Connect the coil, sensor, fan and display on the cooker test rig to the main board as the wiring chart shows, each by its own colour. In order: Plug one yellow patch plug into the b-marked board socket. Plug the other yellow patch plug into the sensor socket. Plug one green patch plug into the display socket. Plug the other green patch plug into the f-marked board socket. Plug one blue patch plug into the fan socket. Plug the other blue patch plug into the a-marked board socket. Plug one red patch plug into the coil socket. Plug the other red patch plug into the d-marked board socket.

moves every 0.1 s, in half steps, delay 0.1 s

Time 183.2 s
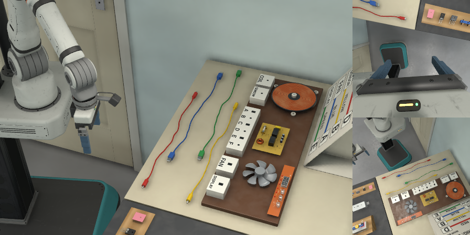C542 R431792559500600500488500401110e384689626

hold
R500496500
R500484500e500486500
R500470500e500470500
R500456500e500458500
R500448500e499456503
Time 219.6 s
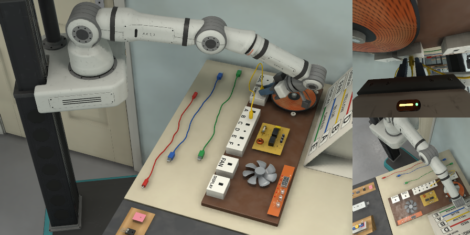C542 R568835660436561547440499420026e521760641

R500496498
R504480496
R505458493
R511428489498504496500
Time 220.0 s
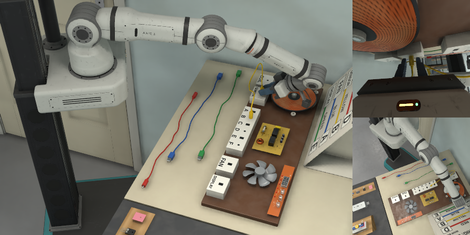C542 R569832660436561547440499420026e521757640

R517410484495510490505
R514396475490518481500
R501398468488524473500
R480410456483530469497
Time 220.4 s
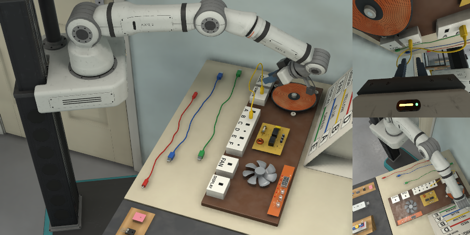C542 R571814656447569549433502426031e517728637

R459428445479534468500
R438450435473536466500
R422470431471538464500
R418496433475542464500
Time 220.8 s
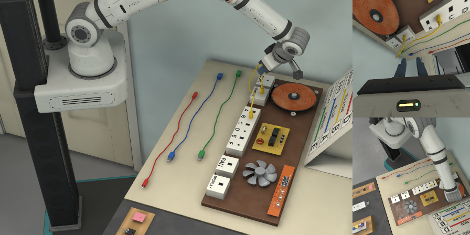C542 R562800644478586546418509443027e498691633

R422518437483546463500
R431536442485550465500
R435546445483550467500
R439546447476546476500
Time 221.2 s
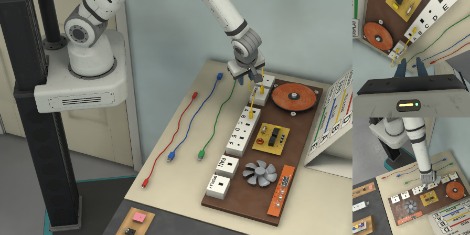C542 R546804631515592535408526471027e482676629

R445544449471540487500
R451540450465536495500
R449542446458534504500
R447542440453532510500
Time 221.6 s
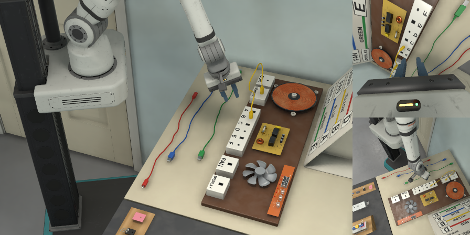C542 R534813621530595508405531492027e479674630

R446540436453532514500
R446538432455532518500
R442538431460532526500
R442538431471534531500
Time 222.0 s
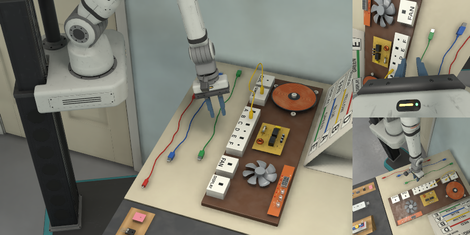C542 R522821608516595472402519506027e485679632

R446542432488540527500
R455546440502540520500
R472542460505528512500
R488532483505514508500
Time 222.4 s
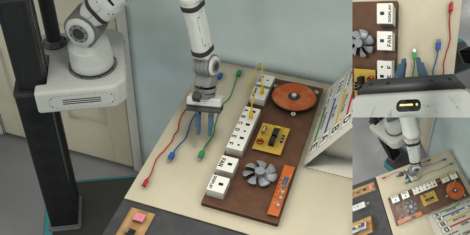C542 R511830595491593465405502531027e492687624

R498516496
R502506498500502500500
hold
hold
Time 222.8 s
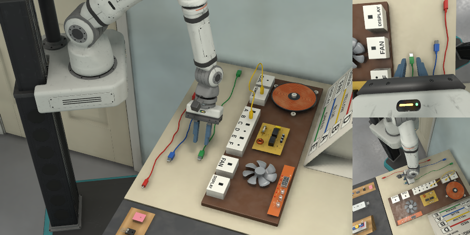C542 R511833593487593467406500535027e493689622

hold
R500506500492500505500
R500514502483502510500
R500522504471502515500
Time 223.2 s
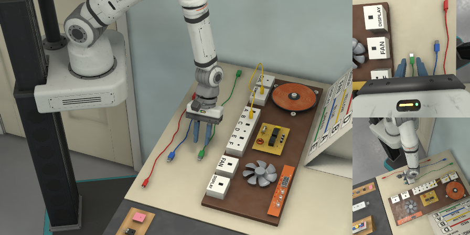C542 R511834593485592464406499535027e496692624

R502524504463500515500
R502524502457498514500
R502526502459496510500
R500534502472498506500
